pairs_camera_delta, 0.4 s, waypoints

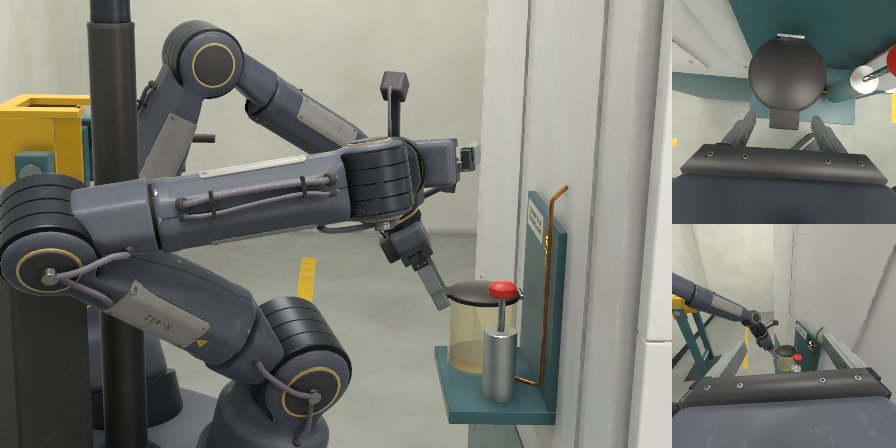R 99 -80 1288, 28 -17 95, 96 -4 -29, 110. L 157 104 1713, 46 86 22, -1 25 -97, 80. Camera 1542, 1 -97 -25

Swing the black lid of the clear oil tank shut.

R: position x=+0 y=+0 z=+0 | L: position x=-28 y=-45 z=-11
